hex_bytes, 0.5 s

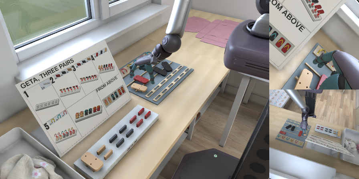R 36 613 877, -3 100 2, -88 -3 48, 94, tips 15 -8 124, 24 102 125, 7 101 125, -10 40 66, -21 39 60. Base. Camera 703, 0 61 79, 100 0 0

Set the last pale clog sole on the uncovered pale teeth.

7E587297F8067F97E1046800800800800800800800800800800800800800800800800800800
